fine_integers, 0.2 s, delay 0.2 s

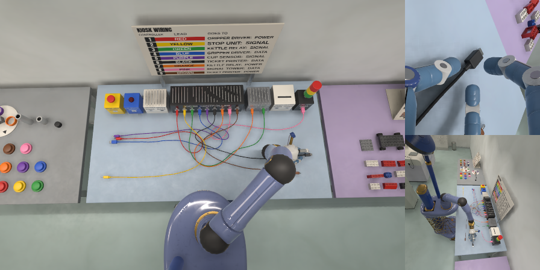R 405 -468 41, 7 -81 -59, -84 -37 40, 31, tips 0 -23 146, 20 11 146, -20 12 147. Base. Camera 189 38 1264, 26 0 -97, -3 -100 0
40545,-46786,4066,20170,-10475,6251,3059,0,-2346,14650,1989,1131,14608,-2032,1190,14652,0,0,0

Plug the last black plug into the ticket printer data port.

40247,-50294,2105,19902,-10861,6042,3088,0,-2325,14604,1926,1099,14553,-2043,1118,14650,1,-2,0
